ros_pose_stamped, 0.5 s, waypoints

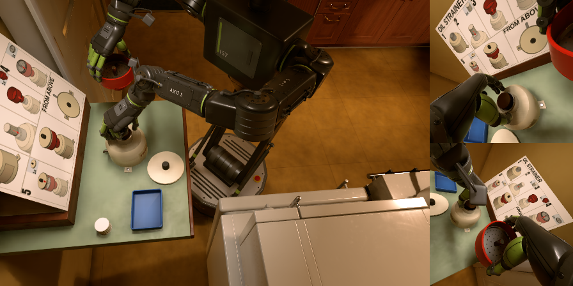R 381 -250 211, -1 0 -100, 100 5 -1, 96, tips 15 -9 124, 22 114 118, 4 112 122, -14 107 121, -28 107 101. L 490 -105 127, 1 0 -100, -93 38 -1, 53, tips 15 -12 124, 24 -80 125, 7 -81 126, -10 -40 66, -22 -39 60. Base. Camera 716 389 879, -44 -30 -85, -66 74 8
right_pose: {position: {x: 0.3810, y: -0.2497, z: 0.2112}, orientation: {x: -0.690, y: -0.723, z: 0.005, w: 0.002}}
right_gripper: {position: 0.0960}
right_thumb: {thumb_x: 0.0150, thumb_y: -0.0085, thumb_z: 0.1237}
right_index: {index_x: 0.0216, index_y: 0.1135, index_z: 0.1185}
right_middle: {middle_x: 0.0042, middle_y: 0.1119, middle_z: 0.1220}
right_ring: {ring_x: -0.0137, ring_y: 0.1068, ring_z: 0.1209}
right_little: {little_x: -0.0279, little_y: 0.1066, little_z: 0.1008}
left_pose: {position: {x: 0.4899, y: -0.1053, z: 0.1267}, orientation: {x: -0.557, y: 0.830, z: -0.002, w: 0.002}}
left_gripper: {position: 0.0533}
left_thumb: {thumb_x: 0.0148, thumb_y: -0.0120, thumb_z: 0.1245}
left_index: {index_x: 0.0239, index_y: -0.0800, index_z: 0.1253}
left_middle: {middle_x: 0.0065, middle_y: -0.0806, middle_z: 0.1256}
left_ring: {ring_x: -0.0102, ring_y: -0.0401, ring_z: 0.0662}
left_little: {little_x: -0.0217, little_y: -0.0387, little_z: 0.0597}
base: {forward: 0.0000, left: 0.0000, turn_left: 0.000}

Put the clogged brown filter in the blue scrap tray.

right_pose: {position: {x: 0.3807, y: -0.2496, z: 0.2121}, orientation: {x: -0.690, y: -0.723, z: 0.005, w: 0.002}}
right_gripper: {position: 0.0909}
right_thumb: {thumb_x: 0.0140, thumb_y: 0.0118, thumb_z: 0.1268}
right_index: {index_x: 0.0199, index_y: 0.1018, index_z: 0.1219}
right_middle: {middle_x: 0.0051, middle_y: 0.1019, middle_z: 0.1237}
right_ring: {ring_x: -0.0138, ring_y: 0.1062, ring_z: 0.1215}
right_little: {little_x: -0.0281, little_y: 0.1078, little_z: 0.0996}
left_pose: {position: {x: 0.4894, y: -0.1053, z: 0.1250}, orientation: {x: -0.557, y: 0.831, z: -0.002, w: 0.003}}
left_gripper: {position: 0.0188}
left_thumb: {thumb_x: 0.0148, thumb_y: -0.0216, thumb_z: 0.1236}
left_index: {index_x: 0.0240, index_y: -0.0691, index_z: 0.1254}
left_middle: {middle_x: 0.0066, middle_y: -0.0682, middle_z: 0.1242}
left_ring: {ring_x: -0.0103, ring_y: -0.0400, ring_z: 0.0661}
left_little: {little_x: -0.0215, little_y: -0.0386, little_z: 0.0597}
base: {forward: -0.0002, left: 0.0001, turn_left: 0.000}
